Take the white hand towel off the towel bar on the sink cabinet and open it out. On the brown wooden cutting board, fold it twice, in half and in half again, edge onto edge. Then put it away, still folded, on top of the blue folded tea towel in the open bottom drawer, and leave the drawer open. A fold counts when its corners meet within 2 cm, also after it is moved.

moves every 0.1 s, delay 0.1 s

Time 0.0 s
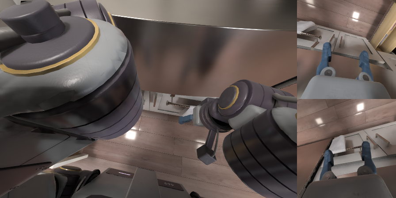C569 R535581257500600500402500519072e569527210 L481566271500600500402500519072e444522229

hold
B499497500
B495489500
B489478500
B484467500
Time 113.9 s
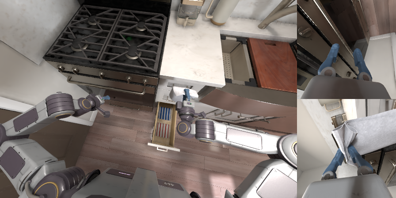C569 R544609300516509598499600491003e593572236 L434635298510587549419536454035e381585247

R500531500e500532500 L500531500e500531500
R500530500e501532499 L500530500e500531500
R500531500e500531500 L500532500e500532500
R500532500e500531500 L500532500e500532500
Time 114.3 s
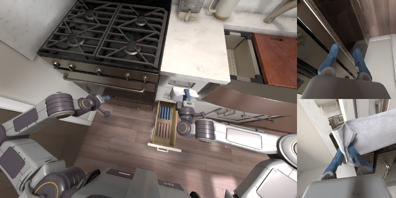C569 R544609300516509598499600491003e593573236 L434635298510587549419536454035e381587247

R500531500e500532500 L500532500e500532500
R500530500e501532500 L500530500e500531500
R500530500e500530500 L500530500e500530500
R500530500e500530500 L500529500e500530500
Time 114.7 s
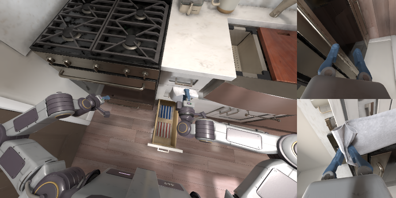C569 R544609300516509598499600491003e593572236 L434635298510587549419536454035e381585247

R500530500e500530500 L500530500e500531500
R500530500e500531500 L500530500e500531500
R500530500e500530500 L500531500e500530500
R500529500e501530500 L500530500e500530500
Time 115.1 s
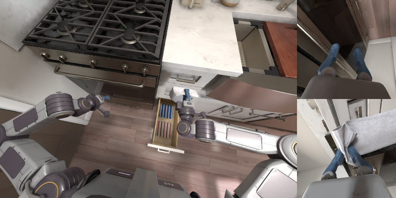C569 R544609300516509598499600491003e593572236 L434635298510587549419536454035e381585247

R500527500e502532498 L500527500e500529500
R500523500e506534496 L500522500e500527501
R500517500e505527496 L500517500e500521501
R500510500e503517498 Le500514501
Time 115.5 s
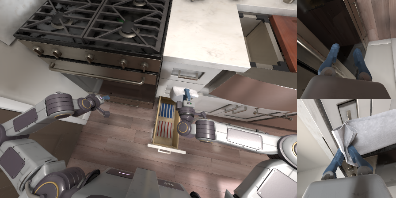C569 R544609300516509598499600491003e594573236 L434634298510587549419536454035e381585247

Re500506500 L500506500
hold
hold
hold
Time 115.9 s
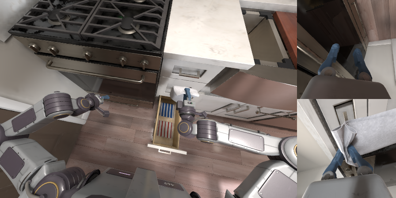C569 R544607300516509598499600491003e594574235 L434633298510587549419536454035e381585248

hold
hold
R500501500
R500503500e500502500 L500503500
R500507500e500507500 L500507500e500506500
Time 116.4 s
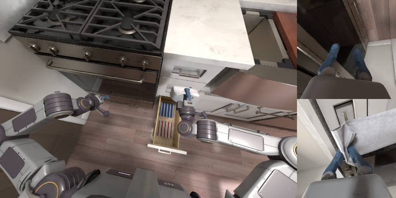C569 R544608300516509598499600491003e594574235 L434633298510587549419536454035e381585248

R500512500e500513500 L500513500e500512500
R500518500e500519500 L500518500e500518500
R500524500e499523501 L500524500e500524500
R500530500e497524502 L500530500e500528499
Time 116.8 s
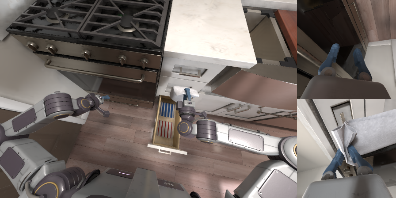C569 R544608300516509598499600491003e594574235 L434634298510587549419536454035e381585248

R500535500e494523504 L500535500e499530499
R500534500e496525503 L500534500e500531499
R500533500e497527502 L500533500e500531499
R500531500e500530501 L500531500e500530500
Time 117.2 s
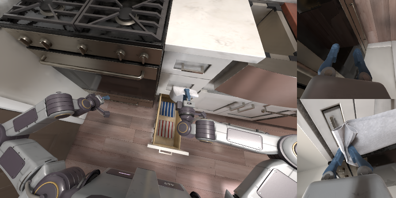C569 R544609300516509598499600491003e593572236 L434635298510587549419536454035e381585247

R500531500e499529501 L500531500e500530500
R500529500e501530500 L500529500e500529500
R500530500e500529500 L500529500e500530500
R500530500e500530500 L500530500e500530500
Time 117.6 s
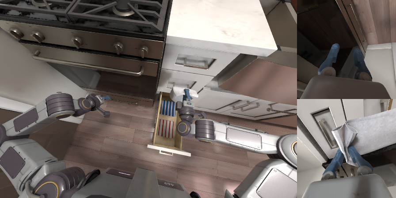C569 R544609300516509598499600491003e593572236 L434635298510587549419536454035e381586247

R500530500e500530500 L500530500e500530500
R500530500e500530500 L500530500e500530500
R500531500e500530500 L500531500e500531500
R500531500e500531500 L500531500e500531500
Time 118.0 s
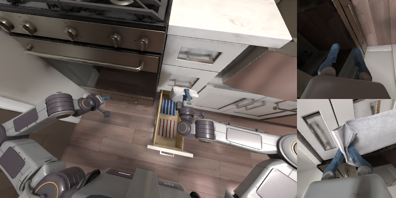C569 R544609300516509598499600491003e593572236 L434635298510587549419536454035e381585247

R500532500e500531500 L500532500e500532500
R500531500e500532500 L500532500e500532500
R500531500e500531500 L500531500e500531500
R500530500e500531500 L500530500e500531500
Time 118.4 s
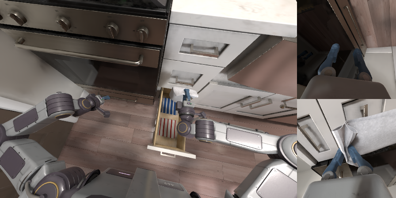C569 R544609300516509598499600491003e593572236 L434635298510587549419536454035e381585247

R500530500e500531500 L500529500e500530500
R500530500e500530500 L500530500e500530500
R500530500e500531500 L500530500e500530500
R500529500e500530500 L500530500e500530500
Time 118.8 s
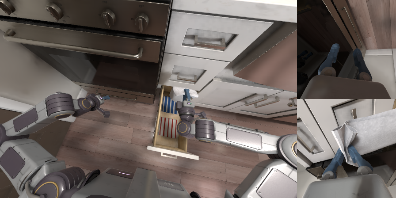C569 R544609300516509598499600491003e593572236 L434635298510587549419536454035e381585247

R500529500e500529500 L500529500e500529500
R500529500e500529500 L500529500e500529500
R500528500e501530499 L500528500e500529500
R500525500e504533497 L500525500e500529500
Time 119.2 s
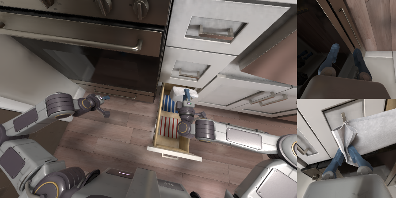C569 R544609300516509598499600491003e593572236 L434635298510587549419536454035e381585247

R500521500e505532496 L500521500e500526501
R500515500e504524497 L500515500e500519501
Re502513498
hold
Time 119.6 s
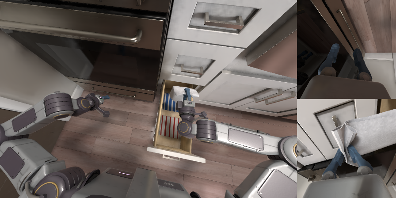C569 R544608300516509598499600491003e594574235 L434633298510587549419536454035e381585247

hold
hold
hold
hold
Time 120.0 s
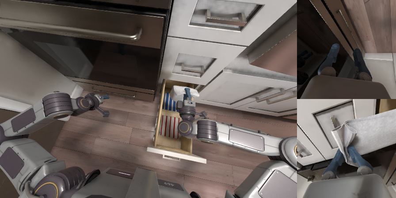C569 R544607300516509598499600491003e595574235 L434633298510587549419536454035e381585248

R500512500501502500500 L500501500
R501524500502504500500
R502534500502506499500
R503539500503507499500
R505548501503509499500
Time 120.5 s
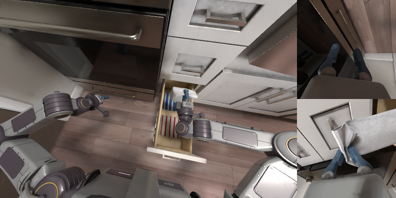C569 R544612300519507598499600493003e590572239 L434633298510587549419536454035e381585248

R505556501504510499500
R505559502505512499500
R504557504505512498500
R504552510507509498500
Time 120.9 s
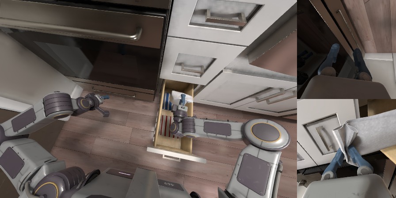C569 R546628301529503596499600497003e580580248 L434633298510587549419536454035e381585248

R505547518509505497500
R507541530511502496500
R508536541511500496500
R509530549512500495500
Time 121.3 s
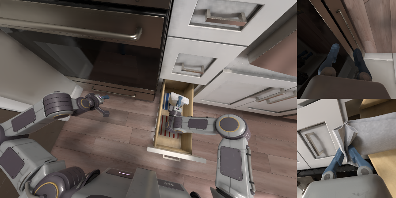C569 R547643306536494593502600506003e569591253 L434633298510587549419536454035e381585248

R509523554511500496500
R510516559509500497500
R511510562506500498500
R511507560504499499500
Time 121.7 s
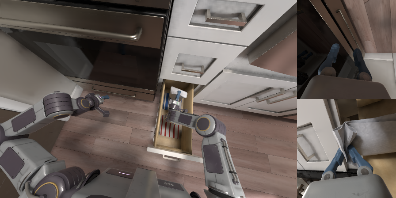C569 R551652321536480591507598519003e556601255 L434633298510587549419536454035e381585248

R510505553502499499500
R506506537500499500500
R503509522498499500500
R501514510497500501500
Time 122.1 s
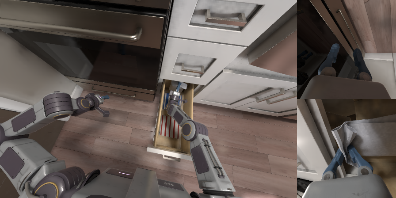C569 R554654338535476590508597523003e546614251 L434633298510587549419536454035e381585247

R501516504496500501500e490534477
R501516499494500502500e506507495
R501513493491500503500e521477514
R501511489489500503500e527460523
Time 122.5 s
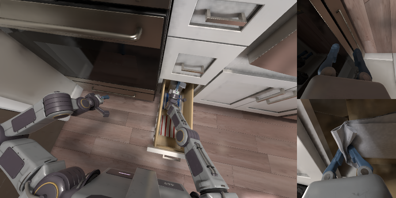C569 R554658341536479591507598519003e543624245 L434633298510587549419536454035e381585248

R499511482486500505500e528456523
R496513474484500506500
R494517468482500507500
R493521466480500508500
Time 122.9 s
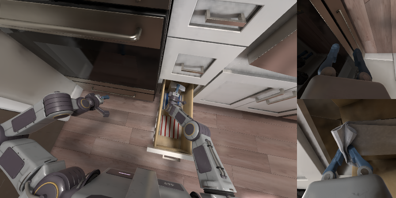C569 R553663336536493593503600507003e551612252 L434633298510587549419536454035e381585247

R493525467478500508500
R493529468477500509500
R493532467477500509500
R493536466477500509500
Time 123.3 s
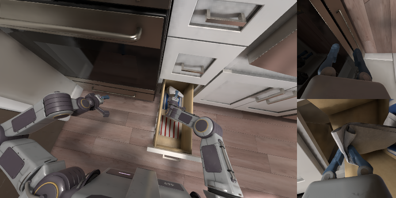C569 R551670326536516592494599485003e559605254 L434633298510587549419536454035e381585247

R493539463476500509500
R493541460476499509500
R493541461475499509500e520510490
R493539463476500509500
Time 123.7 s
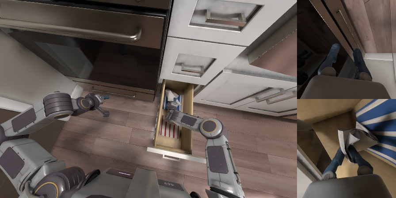C569 R549681315533541585485591462003e565606252 L434633298510587549419536454035e381585247

R494535468478500508500
R495529475483500507500
R496523481486500506500
R497518487488500505500
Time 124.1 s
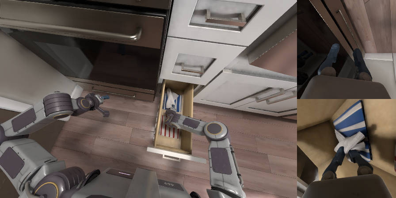C569 R547692304529562573478579442003e569609249 L434633298510587549419536454035e381585247

R498512492
R499506496495500502500
R500503498
hold
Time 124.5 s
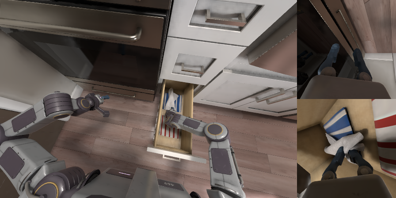C569 R546697301526570567475571435003e569611248 L434633298510587549419536454035e381585247

hold
hold
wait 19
R501489503
R502479507501500500500
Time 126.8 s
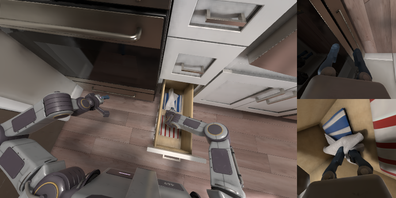C569 R546697301525571566474571434003e570611248 L434633298510587549419536454035e381585247

R502469512502500499500
R503464514e511484501
R503462516502500499500e512482501
R503460516502500499500e511483500
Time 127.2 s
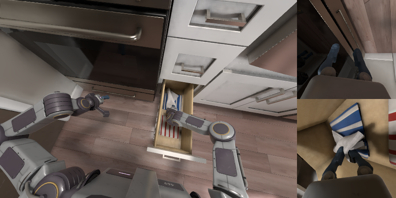C569 R547688304526569567475572435003e572607249 L434633298510587549419536454035e381585247

R503458517503500499500e509483500
R503456518504500498500
R504454520505500498500
R504453521505500498500
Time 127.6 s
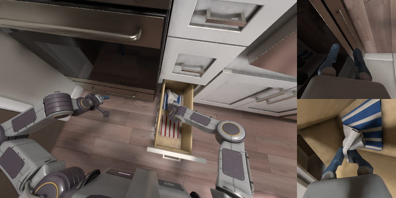C569 R548676309527567569476574437003e575601249 L434633298510587549419536454035e381585247

R504453522505500498500
R505455523505500498500
R505456525506497498500e505478500
R505458526507494498500e508478497
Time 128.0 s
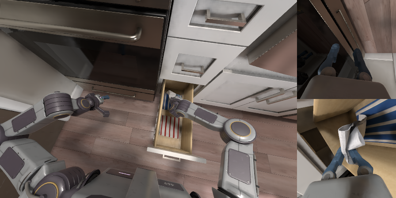C569 R549661316528563573478578441003e577594249 L434633298510587549419536454035e381585247

R505463527508491498500
R505471525508489498500
R504481523507489498500
R504490520506489498500
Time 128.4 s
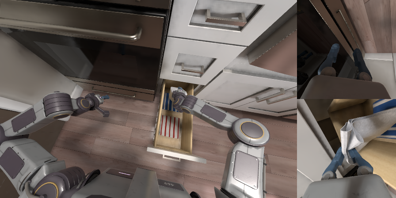C569 R551650324522557579484582446003e579587249 L434633298510587549419536454035e381585247

R502496517506489499500
R502499514506490499500
hold
hold
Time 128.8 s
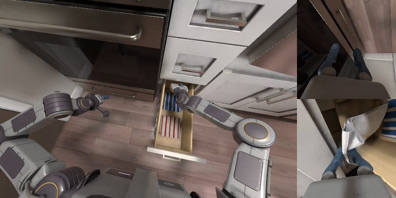C569 R552649329514551585491586449003e581584248 L434633298510587549419536454035e381585247

R501500501501498500500
hold
hold
hold
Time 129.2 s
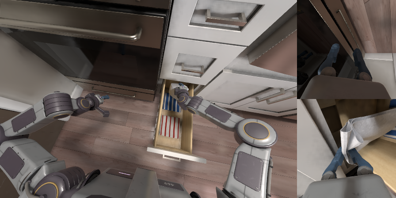C569 R552649330512550586493587450003e581584248 L434633298510587549419536454035e381585248

hold
hold
hold
hold
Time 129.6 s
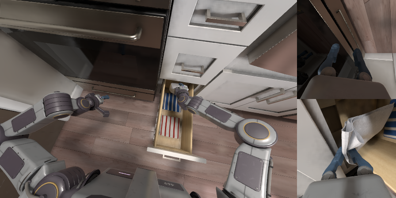C569 R552649330512550586493587450003e581584248 L434633298510587549419536454035e381585247

hold
hold
hold
hold
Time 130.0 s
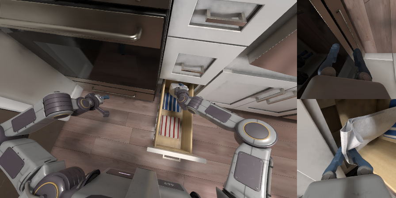C569 R552649330512550586493587450003e581584248 L434633298510587549419536454035e381585247

hold
hold
hold
hold
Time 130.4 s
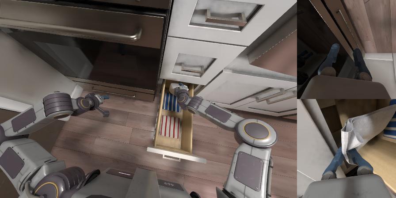C569 R552649330512550586493587450003e581584248 L434633298510587549419536454035e381585247

hold
hold
hold
hold
